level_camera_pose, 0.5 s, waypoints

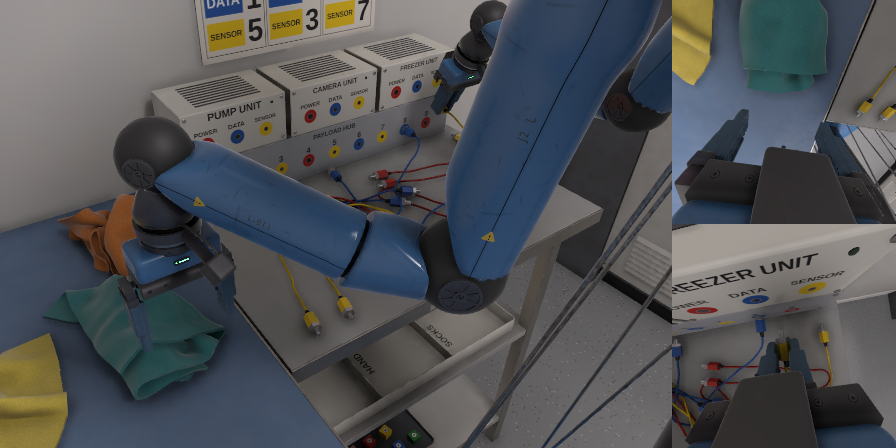R 241 512 1146, -23 91 35, 82 -1 57, 18. L -171 497 483, 0 100 0, 82 0 58, 94. Base. Camera 629, 1 59 81, 100 -2 0
R560628536477591535582499557018 L457624371500600500582500558094 B500500500

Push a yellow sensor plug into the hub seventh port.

R539632523476591535582499557000
